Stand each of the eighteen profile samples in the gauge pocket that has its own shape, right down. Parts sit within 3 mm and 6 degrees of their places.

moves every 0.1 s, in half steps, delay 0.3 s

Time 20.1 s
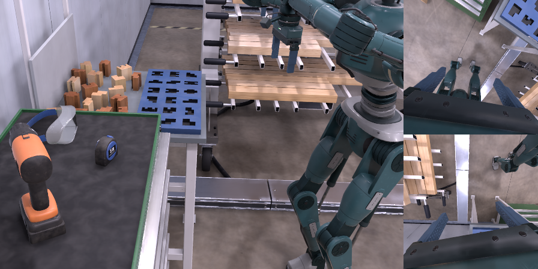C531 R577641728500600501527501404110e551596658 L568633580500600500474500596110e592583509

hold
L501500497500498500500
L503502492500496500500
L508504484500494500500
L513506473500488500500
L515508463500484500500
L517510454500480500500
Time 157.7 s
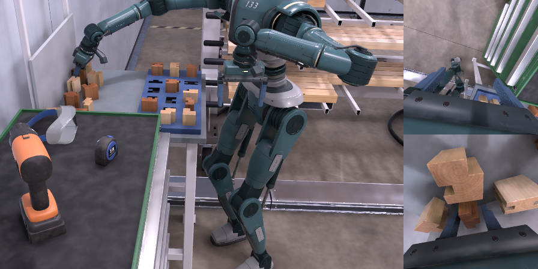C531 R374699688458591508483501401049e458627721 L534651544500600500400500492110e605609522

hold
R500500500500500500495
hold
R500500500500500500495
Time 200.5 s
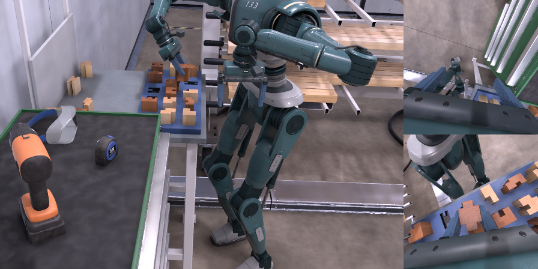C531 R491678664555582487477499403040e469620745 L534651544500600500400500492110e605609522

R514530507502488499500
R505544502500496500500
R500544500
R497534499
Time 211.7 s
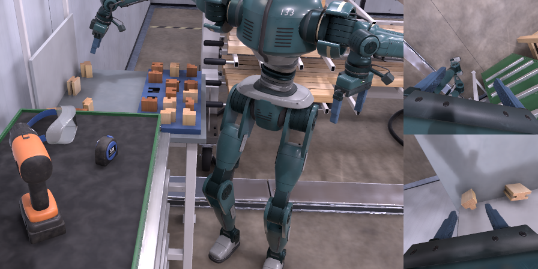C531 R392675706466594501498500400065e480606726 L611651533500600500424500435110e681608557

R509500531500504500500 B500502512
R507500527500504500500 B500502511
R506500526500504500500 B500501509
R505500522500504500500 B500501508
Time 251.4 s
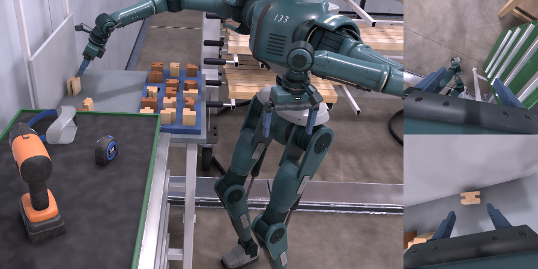C531 R386681664450587501503501600072e477617702 L563651505500600500402500480110e636608492

R477522503502506506500
R490520502
R496516502
hold
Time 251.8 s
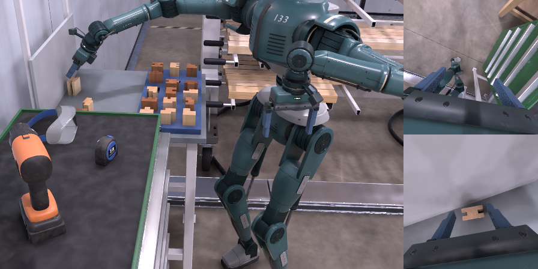C531 R376685665444582507512501599072e473620693 L563651505500600500402500480110e636608492

hold
R502500499
hold
R500502500
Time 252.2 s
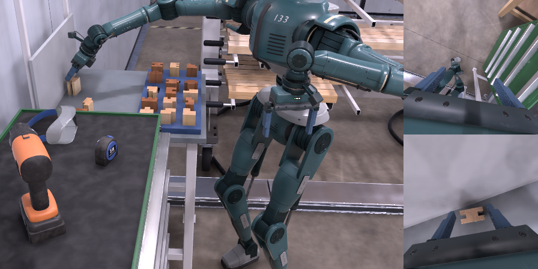C531 R375688665443582507513500599072e472622691 L563651505500600500402500480110e636608492

R498510501501502502500
R497518499
R499526498500502500500
R499530498
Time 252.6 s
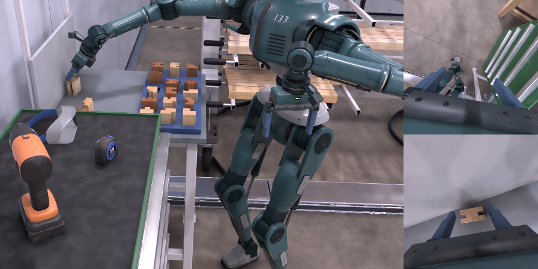C531 R375688665443582507513500599072e472622691 L563651505500600500402500480110e636608492

R499530498
R501528497
R500522500
R500516500
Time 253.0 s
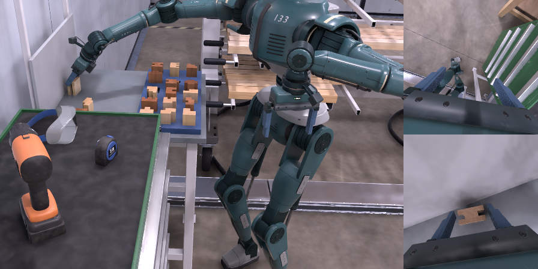C531 R375694665443582508514500599072e471625689 L563651505500600500402500480110e636608492

R500508500
hold
hold
R500500500500500500495
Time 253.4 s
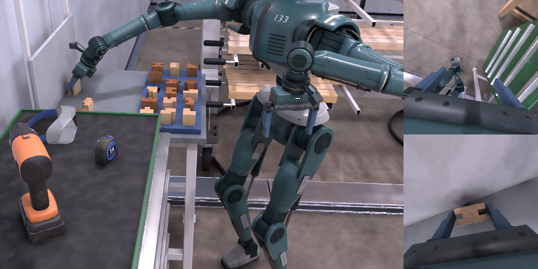C531 R375699664443582508514500599072e471627687 L563651505500600500402500480110e636608492

hold
R500500500500500500495
R502500499500500500495
R502500499500500500495
R500500500500500500495
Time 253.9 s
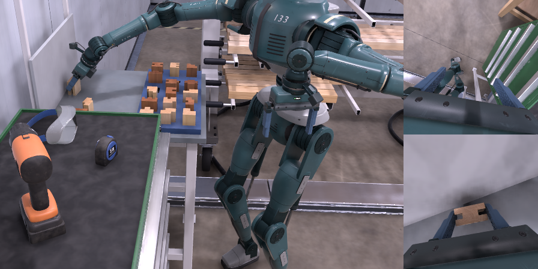C531 R375699664443582508514500599067e471627687 L563651505500600500402500480110e636608492

R498500501500500500495
hold
hold
R500500500500500500495
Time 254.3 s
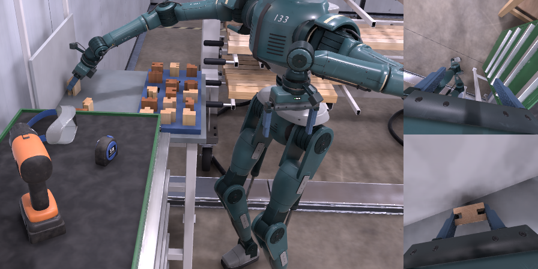C531 R375699664443582508514500599058e471627687 L563651505500600500402500480110e636608492

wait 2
R500480500
R502458499
R505444502500498500500
R516442506500494500500
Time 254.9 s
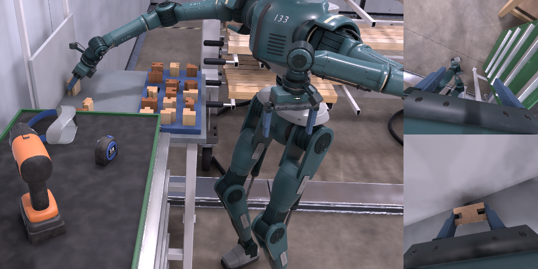C531 R375698664443582508514500599058e471627687 L563651505500600500402500480110e636608492

R541454509500482500500
R567472511500470500500
R582484513498466501500
R586488514497464499500
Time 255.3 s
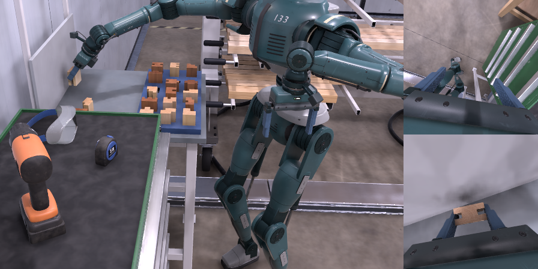C531 R378686665443582506510500599058e473622693 L563651505500600500402500480110e636608492

R588488513499464498500
R588490513499464498500
R588492513499464498500
R587494511500462500500
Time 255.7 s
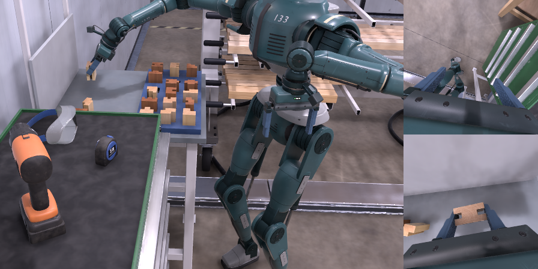C531 R396682668443581491484500599058e485616712 L563651505500600500402500480110e636608492

R588498513500462500500e566478544
R588498513499464498500e568482539
R588496513499464498500
R588496513500464500500
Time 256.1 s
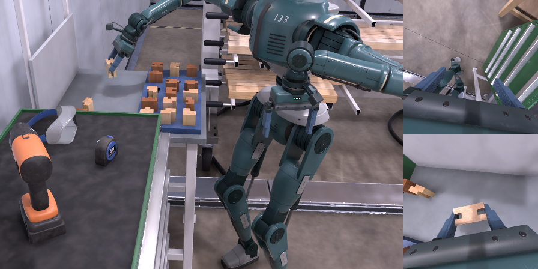C531 R415681671447582476458500591058e500610724 L563651505500600500402500480110e636608492

R589496515500464500500
R589494515499462498500
R589494515499462498500e572496515
R589496515500464500500e577504513
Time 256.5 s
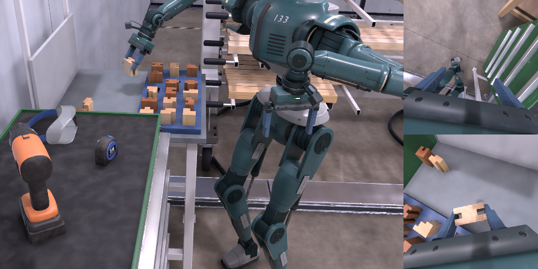C531 R435679674456582463435500576058e515606732 L563651505500600500402500480110e636608492

R591498514500464500500
R591498514499462498500
R591500514499462498500
R589502517500464500500
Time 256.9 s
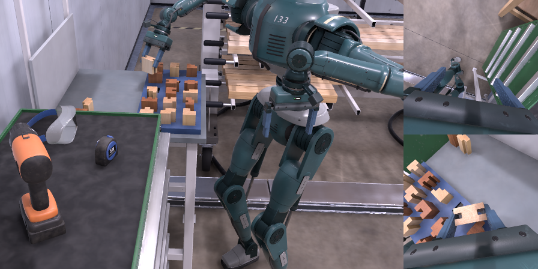C531 R455678678468582452417500555058e531604735 L563651505500600500402500480110e636609492

R588502517502464499500e566502496
R586502518502464499500e562504493
R581504516499468498500e553502491
R573508515499470498500
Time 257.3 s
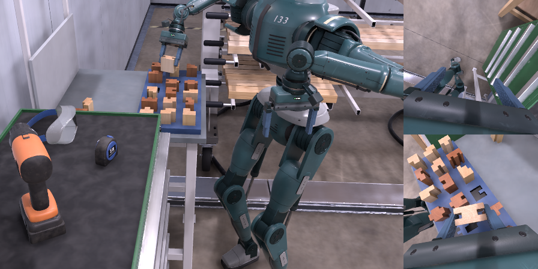C531 R474678681482582445405499530058e547604736 L563651505500600500402500480110e636609492

R561512511500474500500
R547520508500480500500e511486495
R526532506e489484500
R508542503e478496505
